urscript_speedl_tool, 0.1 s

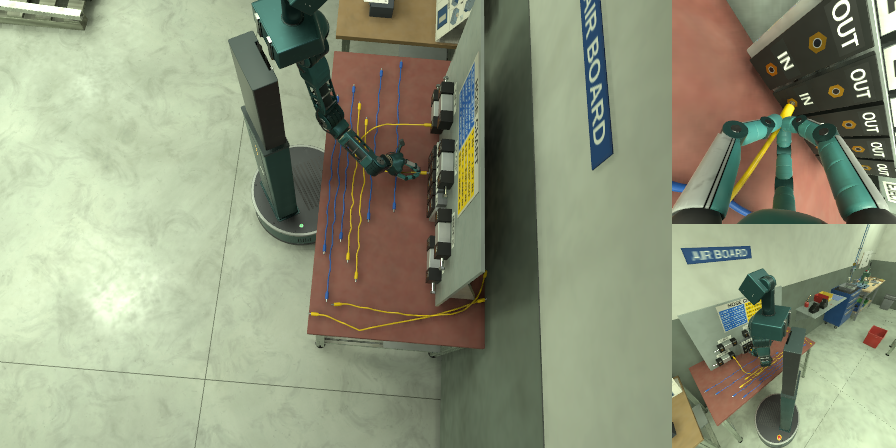R 398 2071 891, 87 48 -10, 13 -44 -89, 1, tips 0 -11 153, 4 2 152, -9 5 153. Base. Camera 2122, 3 95 30, 100 -3 0

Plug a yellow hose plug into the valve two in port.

speedl(in_tool([0.012, 0.007, 0.008, 0.00, 0.00, 0.00]), a=5)
rq_move(255)
set_thumb([0.000, 0.000, 0.000])
set_index([0.000, 0.000, 0.000])
set_middle([0.000, 0.000, 0.000])
set_base([0.000, 0.000, 0.00])
